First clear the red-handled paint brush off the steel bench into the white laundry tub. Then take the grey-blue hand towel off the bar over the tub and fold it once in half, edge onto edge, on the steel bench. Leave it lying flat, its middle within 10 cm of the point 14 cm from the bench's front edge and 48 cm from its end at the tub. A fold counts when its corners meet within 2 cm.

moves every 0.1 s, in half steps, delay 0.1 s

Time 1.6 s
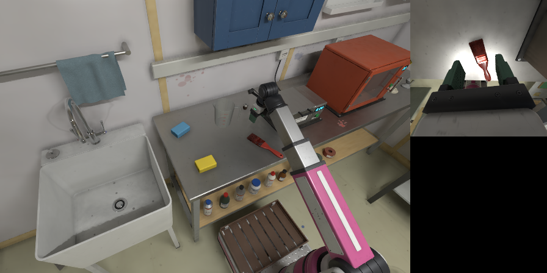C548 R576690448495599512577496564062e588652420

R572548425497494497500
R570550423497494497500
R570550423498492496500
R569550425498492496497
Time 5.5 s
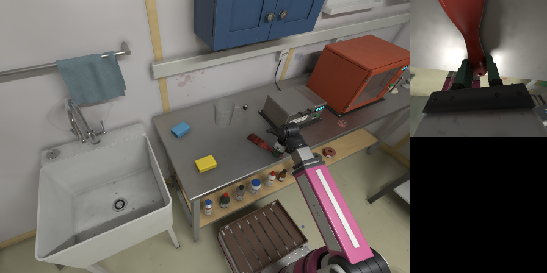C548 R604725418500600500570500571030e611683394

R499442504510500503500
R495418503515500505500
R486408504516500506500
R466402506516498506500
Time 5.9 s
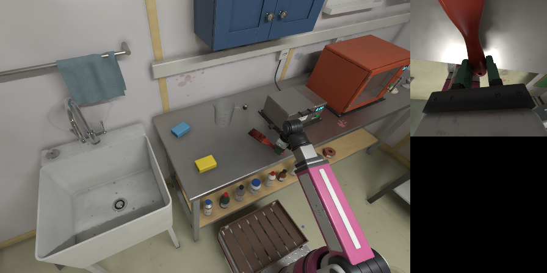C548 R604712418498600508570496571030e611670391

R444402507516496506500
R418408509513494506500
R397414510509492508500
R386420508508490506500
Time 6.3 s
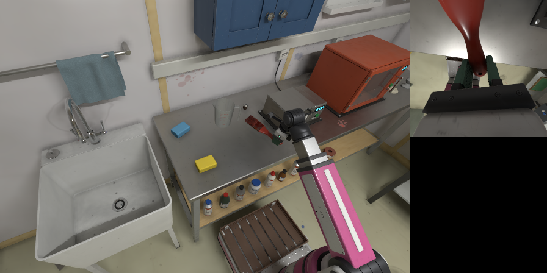C548 R590692419493598518568491573030e599654390

R383426505506490505500
R379438497503488505500
R374448490503488505500
R371464479500488503500
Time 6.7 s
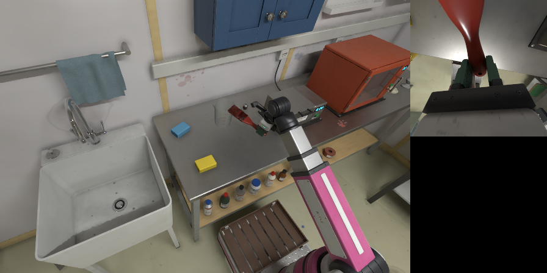C548 R565678419489597521563491577030e579642390

R367478471499488502500
R368490464497486500500
R369498462496486502500
R368500461494486500500
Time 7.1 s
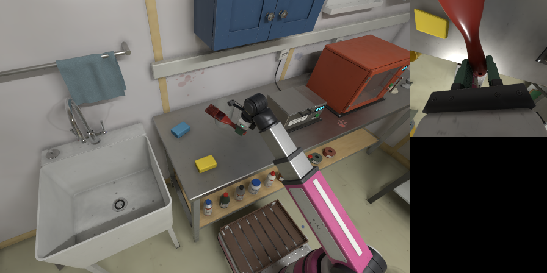C548 R538674413487597519555491583030e555639386

R369498459494486500500
R369500459496484499500
R369502462496484499500
R369504462496484499500
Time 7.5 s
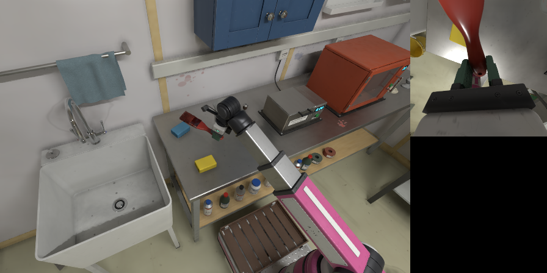C548 R510674404486598514546493589030e531638382

R369504462496484499500
R369508462497482497500
R369510462495480496500
R369512462497480495500
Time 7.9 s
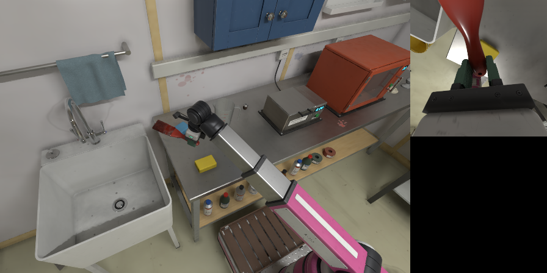C548 R483676395487599510535495594030e505639377

R371512464497480495500
R371512464498480496500
R371512464495478496500
R371512464497478495500
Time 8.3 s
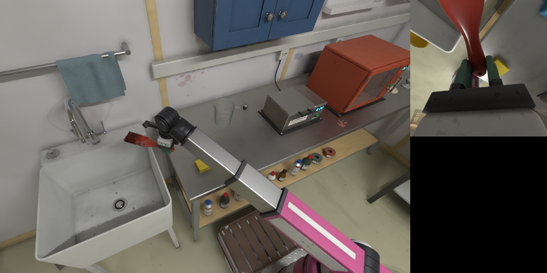C548 R455679387491599507520495598030e477640373

R372514465497480495500
R375524467498480496500
R381534467497480497500
R388552468495482496500
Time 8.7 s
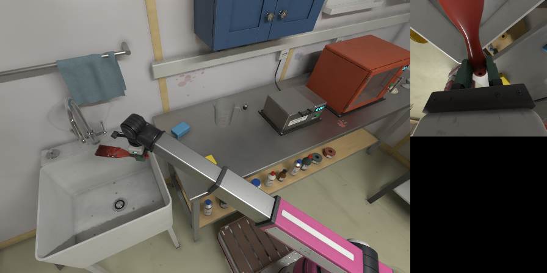C548 R428684379494600504505497600030e450644368

R398566471497484495500
R414584474498488496500
R430598480498490499500
R449610486498492499500
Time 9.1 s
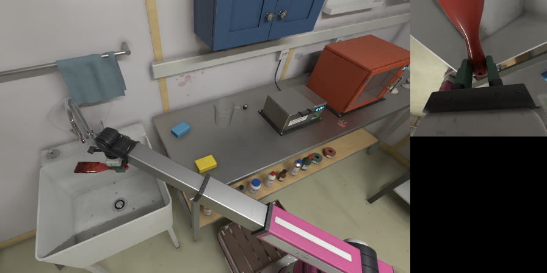C548 R408700373498600501494498600030e430660364

R464616490
R480620493498498499500
R488620495
R493620496
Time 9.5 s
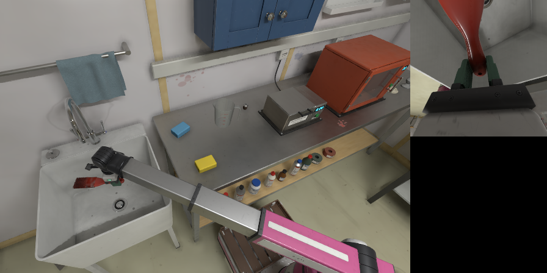C548 R400726371500600500491500600030e424684363

R495620496
R497620497
R494614498500500500500
R496592499
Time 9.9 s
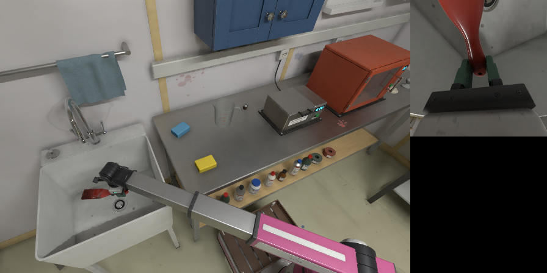C548 R399752370500600500491500600030e423707362

R498564499
R500532500
R500508500
hold
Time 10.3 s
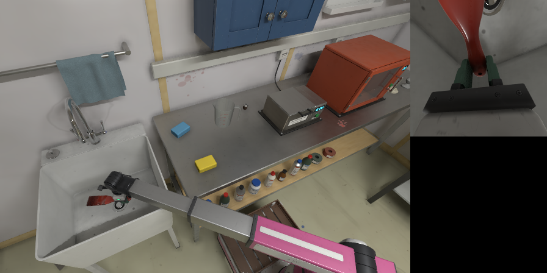C548 R398764370500600500491500600030e423715361

hold
hold
hold
R502494501
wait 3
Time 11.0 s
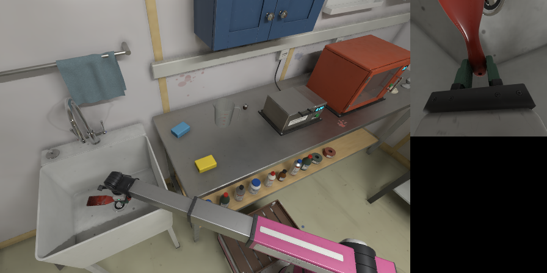C548 R398764370500600500491500600030e423715361

R502502501500500500509
R502506501
R502508501
R502508501
R502506501
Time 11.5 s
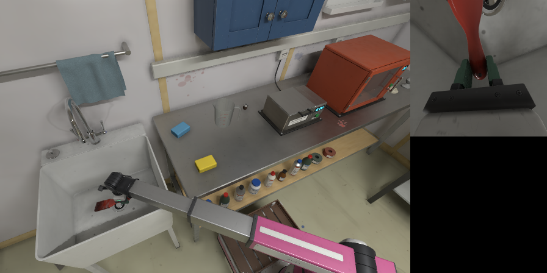C548 R398766370500600501491499600031e423717361

R500504500
hold
hold
hold
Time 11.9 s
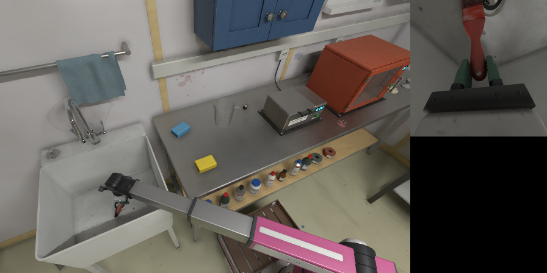C548 R398767370500600501491499600031e423718361

R502498501498500499529
hold
hold
R502496501
R503482503500500503481
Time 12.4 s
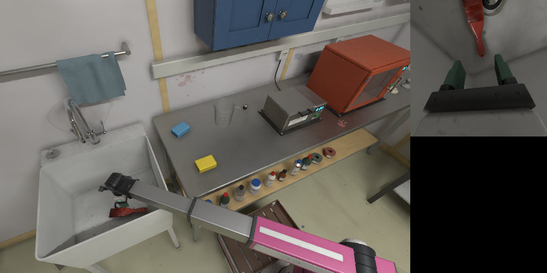C548 R398767370500600500491500600060e423718362

R505456504502500504500
R508426509504502511474
R512400520506506518500
R504396529506510526500
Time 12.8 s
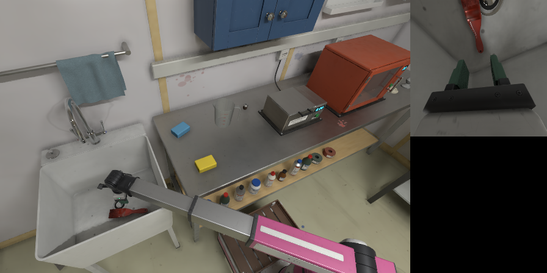C548 R399756371495600502492498600034e428706362

R483414538509518536500
R467432545509522545500
R457442547508524549500
R455446546507524551500
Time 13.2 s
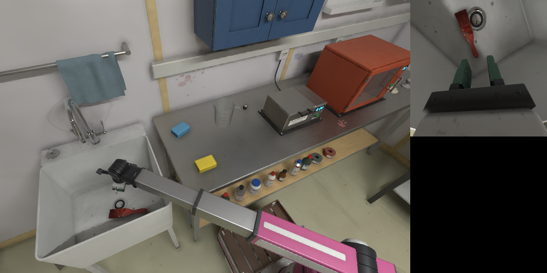C548 R395739379469595510507492599034e435695366

R458446546507524551500
R461444546504524551500
R463442547503522552500
R467438548501520551500
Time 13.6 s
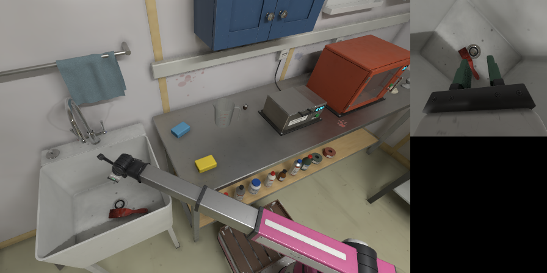C548 R386728388440577521527495596034e440693370

R471436546501520551500
R474434546500520552500
R478432544499518554500
R484430547497516553500
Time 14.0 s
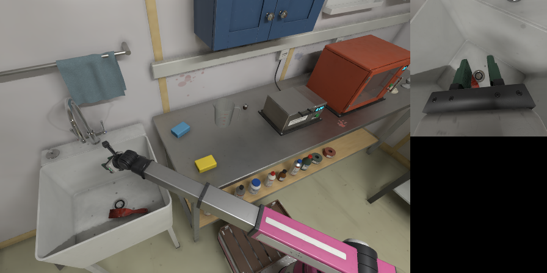C548 R380715398420551531540507591034e443693374

R488430548497516553500
R494434547496514551500
R499440544494512547500
R503448542492510543500
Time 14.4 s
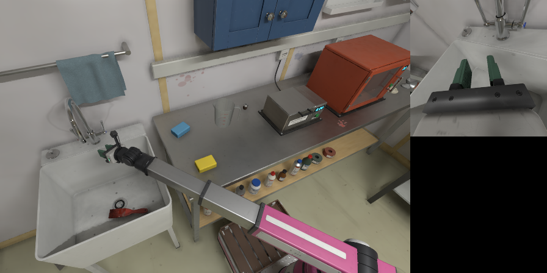C548 R378701408410520539543526586034e445694379

R506454542491510542500
R510446540495508546500
R516428537503506552500
R520414532509506560500
